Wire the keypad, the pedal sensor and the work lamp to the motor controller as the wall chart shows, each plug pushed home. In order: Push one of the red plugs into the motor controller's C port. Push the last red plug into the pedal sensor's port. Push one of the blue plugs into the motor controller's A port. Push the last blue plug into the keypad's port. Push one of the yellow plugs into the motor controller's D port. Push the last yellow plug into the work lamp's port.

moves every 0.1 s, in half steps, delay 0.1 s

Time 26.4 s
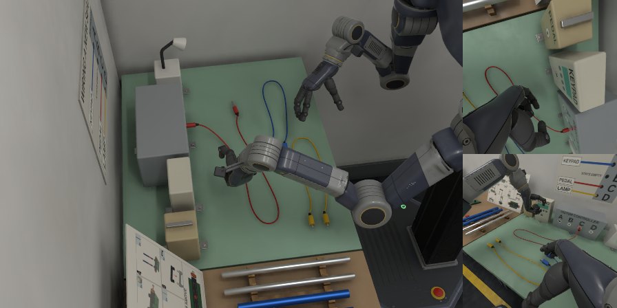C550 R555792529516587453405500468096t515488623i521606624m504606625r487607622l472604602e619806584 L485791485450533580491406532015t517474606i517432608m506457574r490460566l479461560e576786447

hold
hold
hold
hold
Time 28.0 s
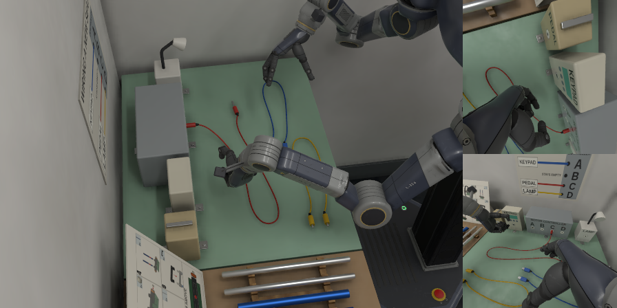C550 R528768546512583446401514500096t515488623i521606624m504606625r487607622l472604602e582778613 L485791486450533580491406533015t517474606i517432608m506457574r490460566l479461560e576786447

R425430546497522492500e447428517
R429432544495524490500e453432511
R433436540494526492500
R451452529495526493500
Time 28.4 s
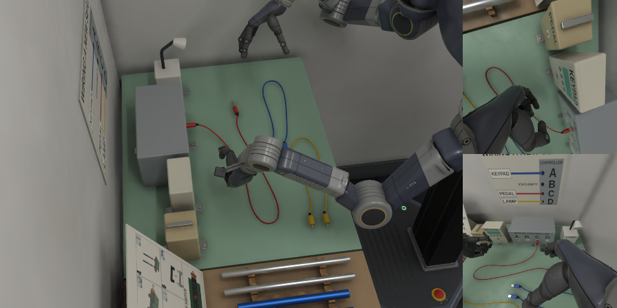C550 R511752556508581442404521516096t515488623i521606624m504606625r487607622l472604602e571762616 L485791486450533580491406533015t517474606i517432608m506457574r490460566l479461560e576786447

R474472517495524493500
R491486508498514496500
hold
hold
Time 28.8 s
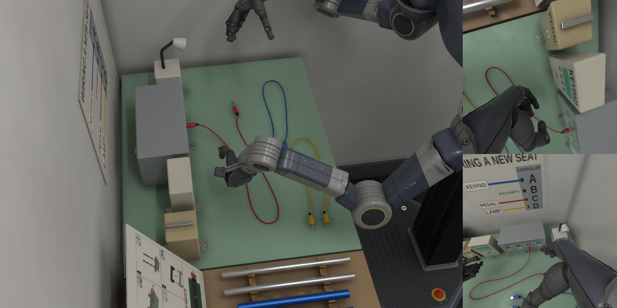C550 R505747559504579439408526528096t515488623i521606624m504606625r487607622l472604602e568758616 L485791486450533580491406533015t517474606i517432608m506457574r490460566l479461560e576786447

hold
hold
L499504510496504502500
L497514537485514508500
L495528575471530517500
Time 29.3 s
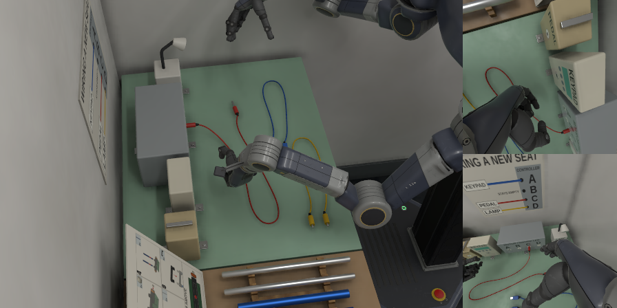C550 R505747559503579439408526528096t515488623i521606624m504606625r487607622l472604602e569758616 L485792487450534580491406534015t517474606i517432608m506457574r490460566l479461560e576786447

L494542609458546527500e486490546
L498552638445558535500e484486560
L510554655436570542500e486484567
R503498500 L523550662434580548500e489484573
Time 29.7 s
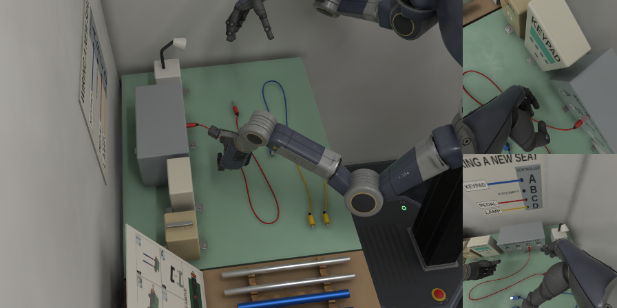C550 R505747559503579439408526528096t515488623i521606624m504606625r487607622l472604602e569758616 L484802510470551580524423559015t517474606i517432608m506457574r490460566l479461560e573784456

L532542660434582551500e495484575
L539532646437578551500e500484572
L542522625445570544500e504484562
L537512594457556537500e506488548
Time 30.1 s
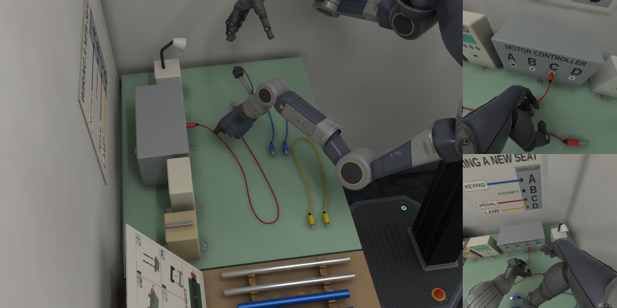C550 R505747560503579439408526528096t515488623i521606624m504606625r487607622l472604602e568758616 L492813547489583555585479549015t517474606i517432608m506457574r490460566l479461560e572779475

L525506559473536524500
L514502526489516512500
hold
L503500500
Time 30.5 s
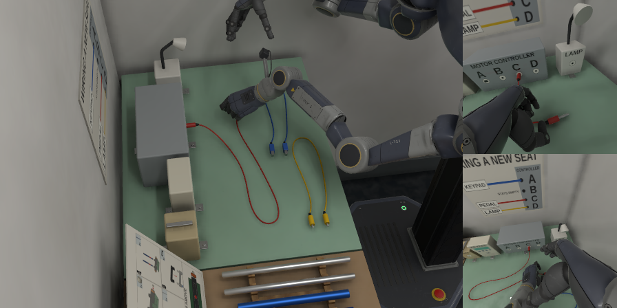C550 R505747560503579439408526528096t515488623i521606624m504606625r487607622l472604602e568758616 L496815558487590542596500530015t517474606i517432608m506457574r490460566l479461560e573779479

L501498499500500500500
hold
L499510510500502500500
L496530526500504500500
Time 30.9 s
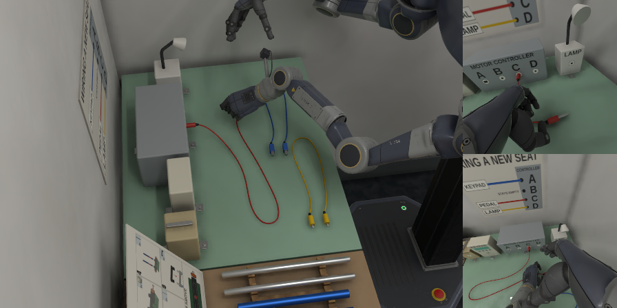C550 R505747560503579439408526528096t515488623i521606624m504606625r487607622l472604602e568758616 L496815558487590542596500530015t517474606i517432608m506457574r490460566l479461560e573778479

L496540531500506500500
L497538524
L499534513501502501500
L502528504
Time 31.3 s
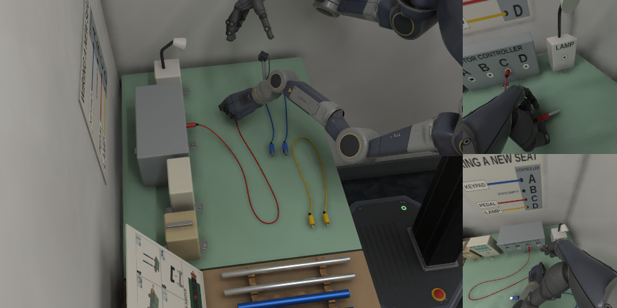C550 R505747560503579439408526528096t515488623i521606624m504606625r487607622l472604602e568758616 L494824565489590542597500526015t517474606i517432608m506457574r490460566l479461560e574776486

L504522498
L503510497
hold
hold
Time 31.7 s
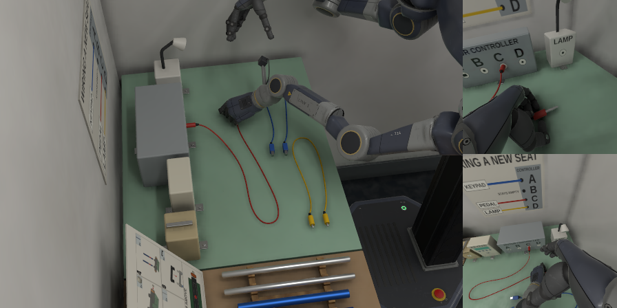C550 R505747559503579439408526528096t515488623i521606624m504606625r487607622l472604602e568758616 L494827565489590543597500526015t517474606i517432608m506457574r490460566l479461560e574776487

Lt500499501i500501500
Lt500495500i500505500
hold
Li500505500
Li501505500
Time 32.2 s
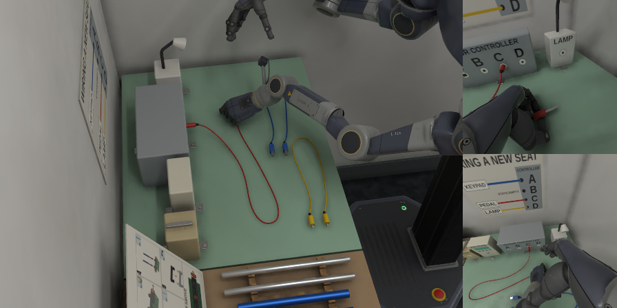C550 R505747560503579439408526528096t515488623i521606624m504606625r487607622l472604602e568758616 L494827565489590543597500526010t518471606i518436608m506457574r490460566l479461560e574776487

Li501505500
Lt500498500i501505500
Lt500497500i500505500
Lt500496500i500502500
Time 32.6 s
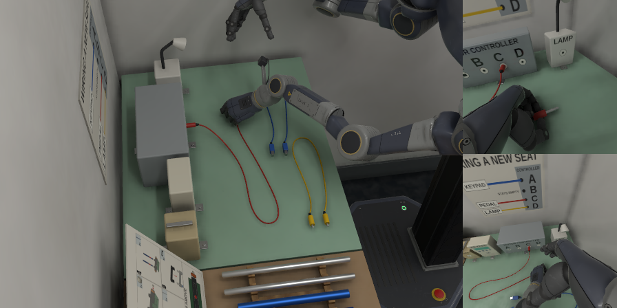C550 R505747560503579439408526528096t515488623i521606624m504606625r487607622l472604602e568758616 L494827565489590543597500526005t518469606i519441608m506457574r490460566l479461560e574776487

Lt500499500i500502499
Lt500495498i501505497m500500498r500500498l500500498
Lt501491495i502509494m500500497r500500497l501500497
L504484490i502510494m500500497
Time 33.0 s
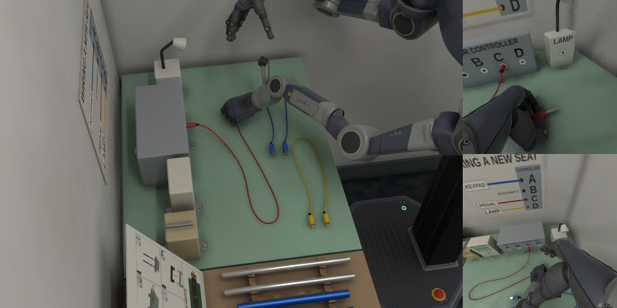C550 R505747560503579439408526528096t515488623i521606624m504606625r487607622l472604602e568758616 L494827565489590543597500526003t518467606i519442607m506457573r490460565l479461559e574776487

L504454480500496500500t501490496i502510495m500500497r500500497l501499497
L503432457501486499500t500492497i501509496m500500497r500500497
L503428428501472496500t500493497i501508497m500500497l500500498
L504438402500462494500t501492496i501509496m500500497r500500497l500500498
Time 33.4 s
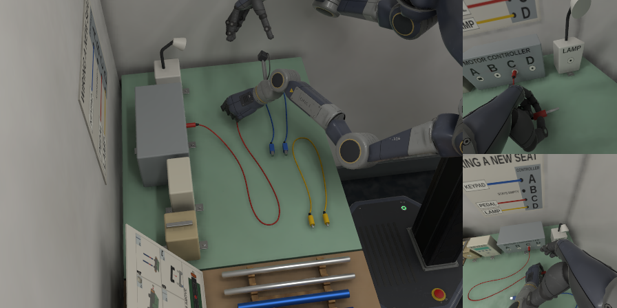C550 R505747560504579439408526528096t515488623i521606624m504606625r487607622l472604602e568758616 L494815556485590542593498537002t517466606i518443607m506457568r490460561l479460555e573779480

L505452389500458494500t501491495i502510495m500500497l500500498e497516452
L506466382501460496500t501490495m500500497r500499497l500499498
L503474379501462496500i502510494m500500497l500499498
L502480377502464494500m500499498r500499498l500499498
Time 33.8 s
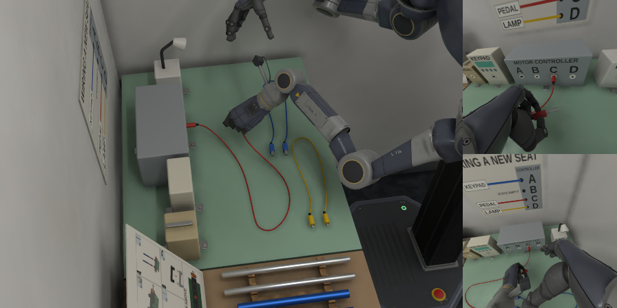C550 R505747559504579439408526528096t515488623i521606624m504606625r487607622l472604602e568758616 L495807530476590537578495563001t517466606i519443608m507456565r490459558l479459553e574784469

L502486377501466496500
L501492378501466496500e511516454
L500496377501466496500m500499499r499499499l500499499e510512455
L498500375501466496500e515514459
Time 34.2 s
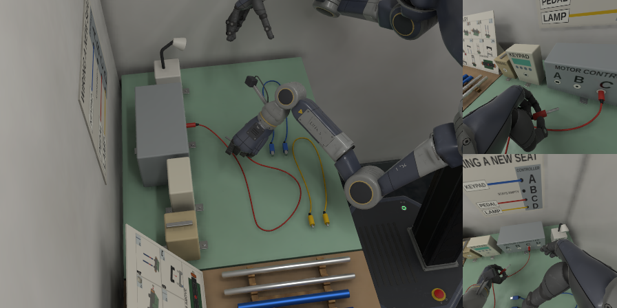C550 R505747560503579439408526528096t515488623i521606624m504606625r487607622l472604602e568758616 L495805507471590532562492578002t517466606i519443608m507456564r490459557l478459551e577788461

L495504376503466497500e515512462
L493506379503466497500t501492496i502509496r500498499
L494508380503464497500t501493496i501508496
L491514383504462498500t501497498i501504498
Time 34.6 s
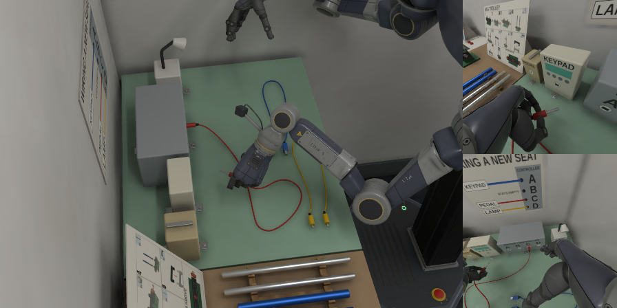C550 R505747559503579439408526528096t515488623i521606624m504606625r487607622l472604602e569758616 L493806479465590526539489591002t517466606i519443608m507455563r490458556l478458551e580790452

L486518383504460498500
L481522392504458498500
L476526404504456498500i501505497e479480487
L473526428504460498500t500496498i501506497e471474493
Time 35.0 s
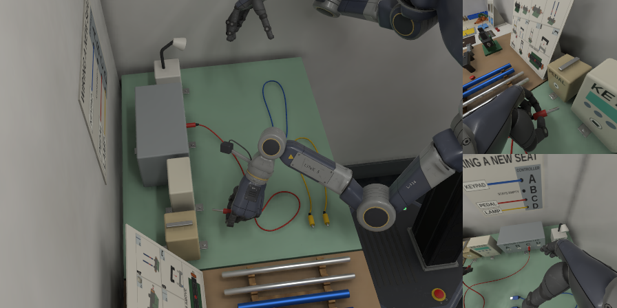C550 R505747559503579439408526528096t515488623i521606624m504606625r487607622l472604602e569758616 L489811455460590518509485598003t518466606i519442608m507455563r490457556l478458551e581791448

L473522455503468500500t500495497i501507496
L480514477501480501500t500494497i501508496
Lt500493496i501509495
Lt500494497i501508496
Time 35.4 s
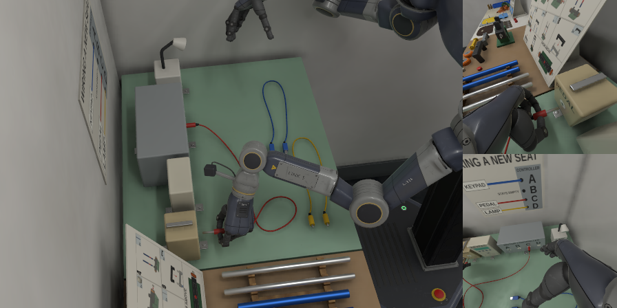C550 R505747560503579439408526528096t515488623i521606624m504606625r487607622l472604602e569758616 L483815445457590511488482598002t518466606i518443608m507455563r490457556l478458551e576786448

Lt500497498i501505498
hold
L500500497500498497500
L498498496501494496500
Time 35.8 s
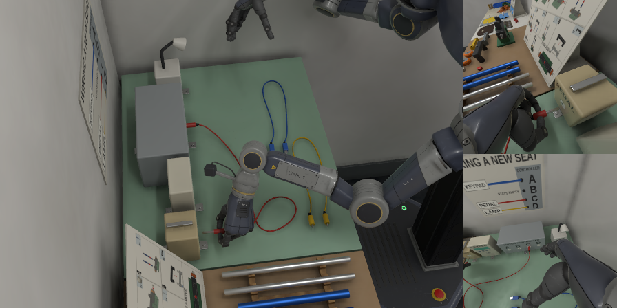C550 R505747559503579439408526528096t515488623i521606624m504606625r487607622l472604602e569758616 L483815445458590510488483598003t518466606i518443608m507455563r490457556l478458551e575785448

L497496497501492496500
L496496496500494497500
L498498496501496499500
L500498497500498500500
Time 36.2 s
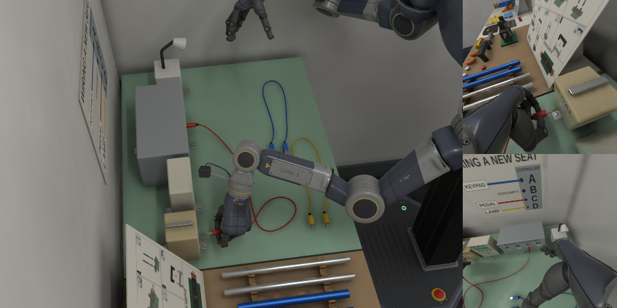C550 R505747560503579439408526528096t515488623i521606624m504606625r487607622l472604602e569758616 L482815445460591509483482597003t518466606i518443608m507455563r490457556l478458551e572782449

hold
L503498500500500500500
hold
L501500499501498501500
L497502497500496503500
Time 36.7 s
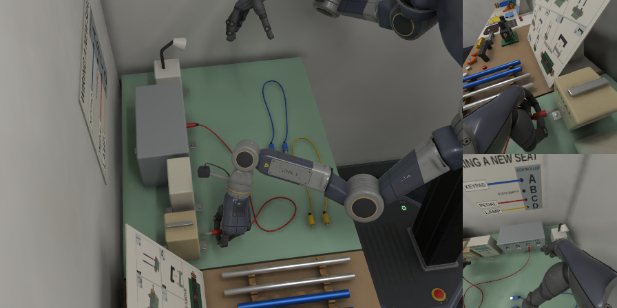C550 R505747560503579439408526528096t515488623i521606624m504606625r487607622l472604602e569758616 L482815445459591509482482597003t518466606i518443608m507455563r490457556l478458551e572782449

L496500499499496504500
L496500499
L494500498
L494498498
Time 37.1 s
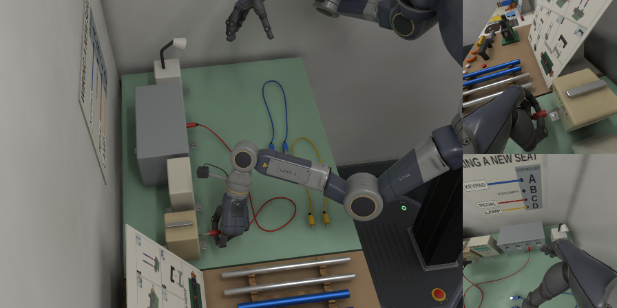C550 R505747560503579439408526528096t515488623i521606624m504606625r487607622l472604602e569758616 L480815445458590508480483596003t518466606i518443608m507455563r490457556l478458551e571781450

L494498498
L494498498
hold
hold
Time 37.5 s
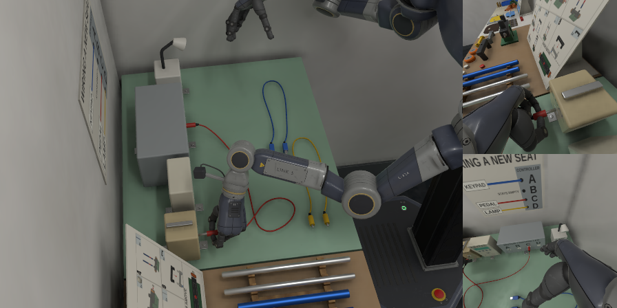C550 R505747560503579439408526528096t515488623i521606624m504606625r487607622l472604602e569758616 L479815444458590508480483596003t518466606i518443608m507455563r490457556l478458551e570780450

hold
hold
hold
L503500497
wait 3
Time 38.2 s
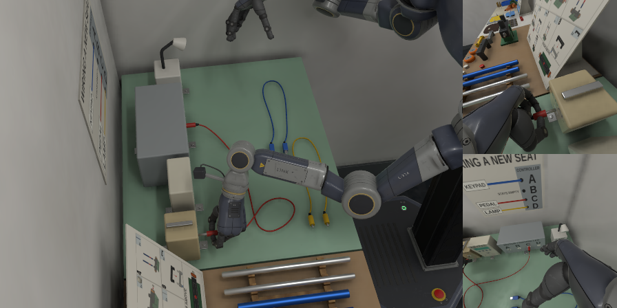C550 R505747560503579439408526528096t515488623i521606624m504606625r487607622l472604602e569758616 L479815444458590508480483596003t518466606i518443608m507455563r490457556l478458551e570780450

L503498500t501494497i502508495
Lt501493497i502509495
L500498500t501492496i502510495
hold
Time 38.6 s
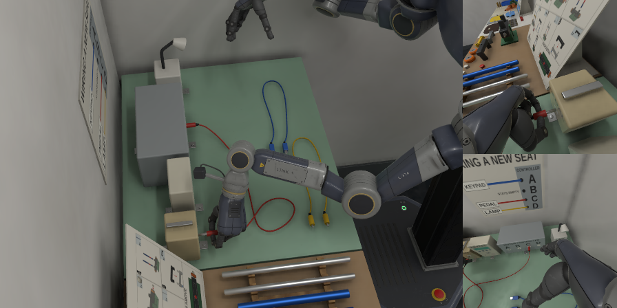C550 R505747559503579439408526528096t515488623i521606624m504606625r487607622l472604602e569758616 L479815444458590508480483596002t518466606i520443608m507455563r490457556l478458551e570780450

L497498500
L493498499
L490496499t501490495i500511494
L487496499t501489494i500512493
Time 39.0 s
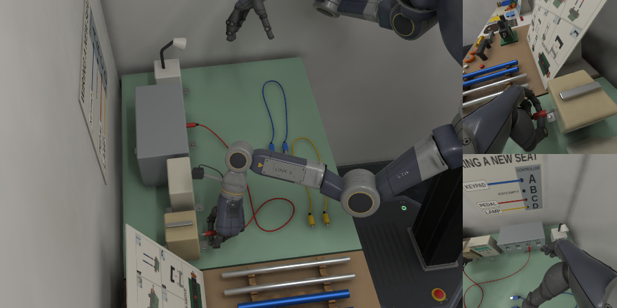C550 R505747559503579439408526528096t515488623i521606624m504606625r487607622l472604602e569758616 L478815444458590508480483596002t518466606i520443608m507455563r490457556l478458551e569779451

L486498498t502487493i502514492
L486498498t502485492i502515491
L484494500t503483491i500517488
L484496500t504482490i503519487
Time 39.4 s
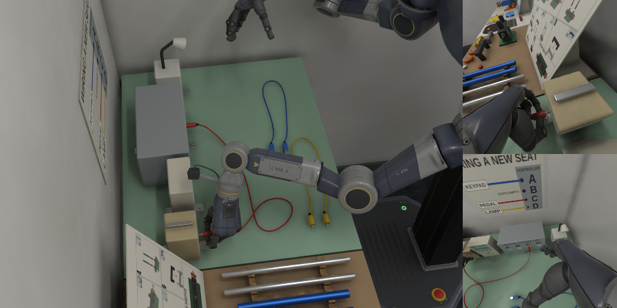C550 R505747559503579439408526528096t515488623i521606624m504606625r487607622l472604602e569758616 L475815444458590507480483596002t516465606i519443608m507455563r490457556l478458551e567776452

L482496500
L480496498
L480496498
L482494500
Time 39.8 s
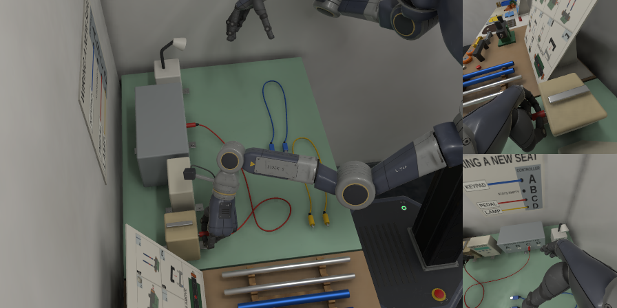C550 R505747559503579439408526528096t515488623i521606624m504606625r487607622l472604602e568758616 L473815444458590507480483596001t515465605i518443608m507455563r490457556l478458551e566774452

hold
hold
hold
L496494502
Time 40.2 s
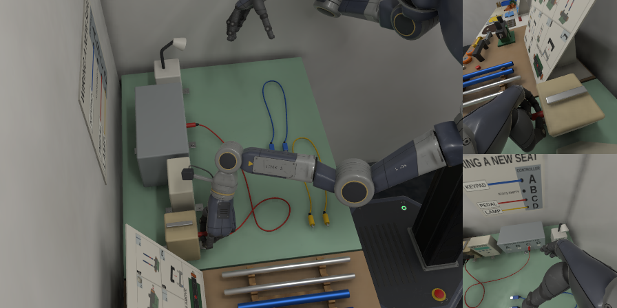C550 R506747559503579439408526528096t515488623i521606624m504606625r487607622l472604602e568758616 L473815444458591507479483596001t515465605i518443608m507455563r490457556l478458551e565772453

L503494503t505486493i503514491
L506494502t502495498i501505498
L507494504t499501500i500499500
Lt499502500i500498500
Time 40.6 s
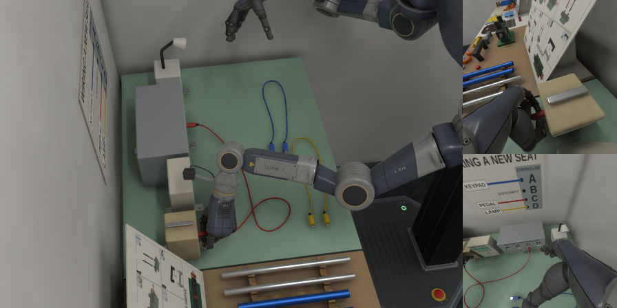C550 R505747559504579439408526528096t515488623i521606624m504606625r487607622l472604602e568758616 L473815444457590508480482596003t516466606i518442609m507455563r490457556l478458551e566774452

L506492502t499504501i500498499
L511472499t499505501i499497499
L519448493t501507500i499491499m500501505r500502504l500502504
L535436494m500502507l500501503
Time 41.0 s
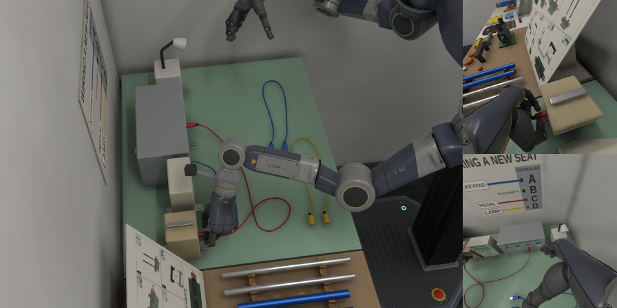C550 R505747560503579439408526528096t515488623i521606624m504606625r487607622l472604602e569758616 L475809444457590508481482597010t515471607i518437608m507455564r490457556l478458551e567775451

L552438495t502503500i499495500m500502507r500502507l501502506
L561440501m500500506r500500504
L564444503i500501500m500500505r500500503l500500503e516516482
L555456504t501500500r500500502l500500502
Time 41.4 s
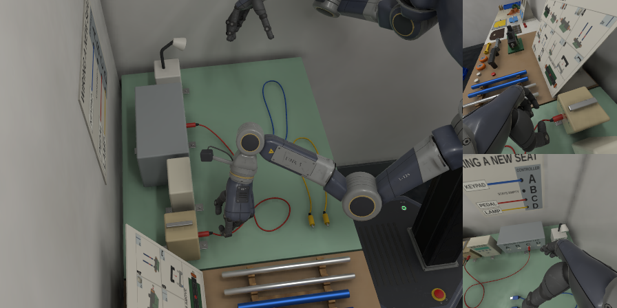C550 R505747560504579439408526528096t515488623i521606624m504606625r487607622l472604602e569758616 L486797444457590508480482596015t516474606i517431608m507457571r490459562l479460557e570779448

L541470502r500500502l500500502
L521484500r500500502
Lr500500502
hold
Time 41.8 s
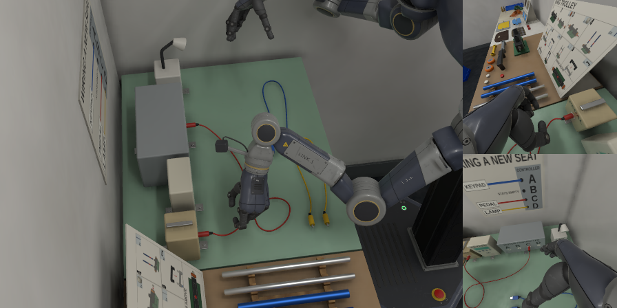C550 R505747560503579439408526528096t515488623i521606624m504606625r487607622l472604602e569758616 L493791444457590508480483596015t517474606i517432608m507457574r490459565l478460559e572781446

Lr500501501l501501501
L500500497503500500500t500502500i500498500
L488514492510502504500
L475530486519504506500
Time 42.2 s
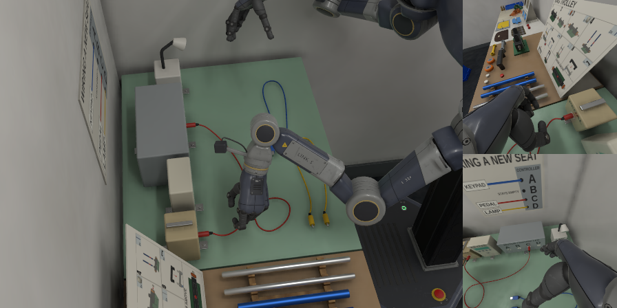C550 R505747560503579439408526528096t515488623i521606624m504606625r487607622l472604602e569758616 L491793444457590511481479596017t517475606i517431608m507457574r490460566l479461560e572781446

L466548484525506508500
L465558482525506508500
L471550485522504509500
L481536488517504507500
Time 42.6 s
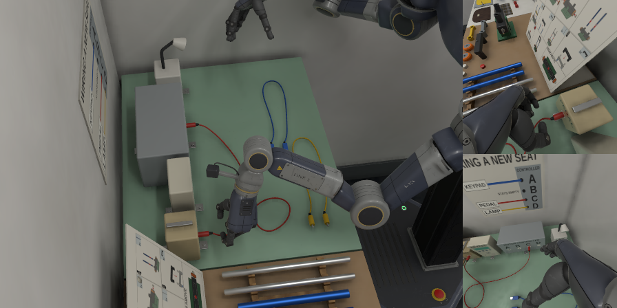C550 R505747559503579439408526528096t515488623i521606624m504606625r487607622l472604602e569758616 L484803441453585526486463592018t517476606i517430608m507457574r490460566l479461560e574783445

L491520495509502505500
L499504499503500503500
L503498500
hold
L500502500
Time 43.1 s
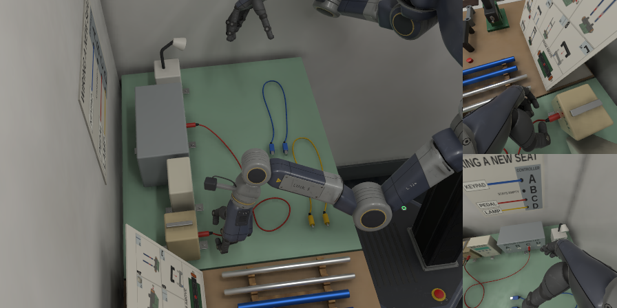C550 R505747559503579439408526528096t515488623i521606624m504606625r487607622l472604602e569758616 L482806441451581532488457590018t517476606i517430608m507457574r490460566l479461560e575784444

L483512504
L466522508500502500500
L468528512
L479528511
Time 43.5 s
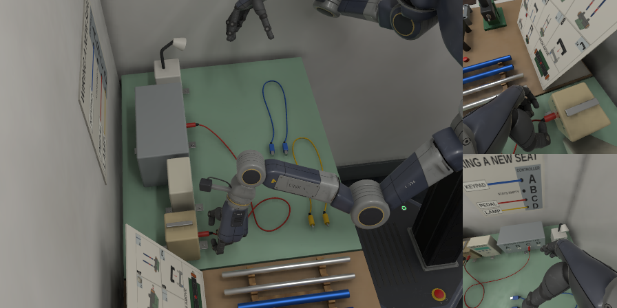C550 R505747559503579439408526528096t515488623i521606624m504606625r487607622l472604602e569758616 L477810442452581533489457590018t517476606i517430608m507457574r490460566l479461560e572781446

L491526510
L499522510
L503514505
hold
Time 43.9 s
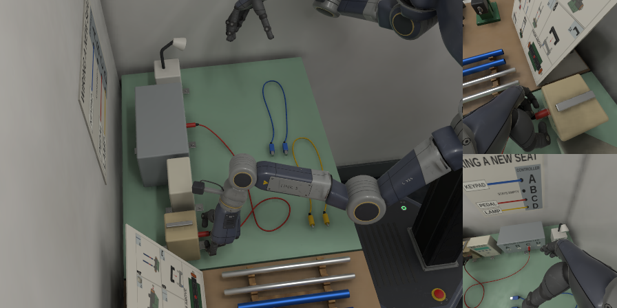C550 R505747559503579439408526528096t515488623i521606624m504606625r487607622l472604602e569758616 L474815445452581532489457590018t517476606i517430608m507457574r490460566l479461560e572781447

L503502500
Lt500495500i500505500
hold
Li500505500
Li501505500
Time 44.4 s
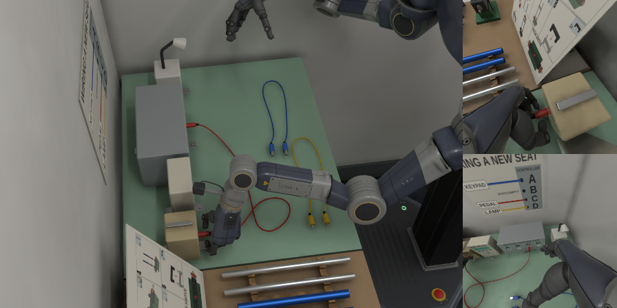C550 R505747559503579439408526528096t515488623i521606624m504606625r487607622l472604602e569758616 L474816445452581532489457590012t517472606i517434608m507457573r490460566l479461560e572782447

Lt500499500i500505500
Lt500499500i500505500
Lt500497500i500505500
Lt501496500i501505500
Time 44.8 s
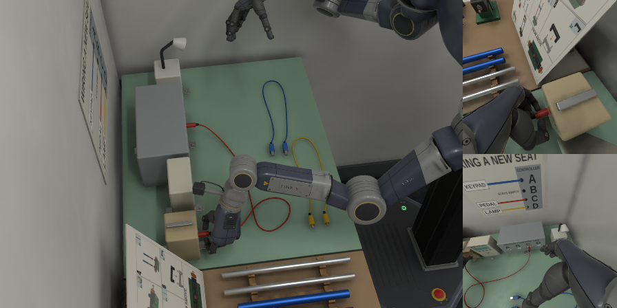C550 R505747559503579439408526528096t515488623i521606624m504606625r487607622l472604602e569758616 L474816445452581533489457590008t517470606i518439608m507457573r490460566l479461560e572782447

Li501505500
Lt500496500i500500499
Lt500497498i501505497
Lt501489494i502512493m500500498r500500497l500500498
Lt502483490i504518489m500500497
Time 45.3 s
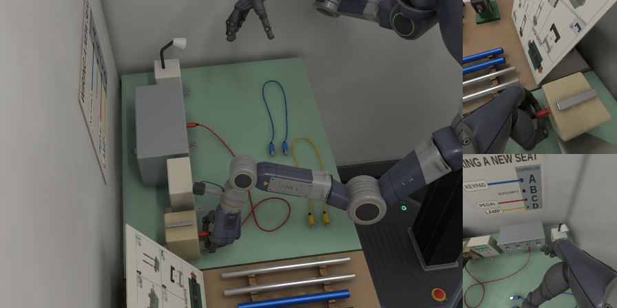C550 R505747559503579439408526528096t515488623i521606624m504606625r487607622l472604602e569758616 L474816445452581533489457590003t518467607i518441608m507457573r490460566l479461560e572782447

Lt502482489i504519488m500500497r500500497l501500497
Lm500500497r500500497l501499497
Lt502484491i504517490m500500497r500500497
Lt501488494i503514493m500500497r500500497l500500498
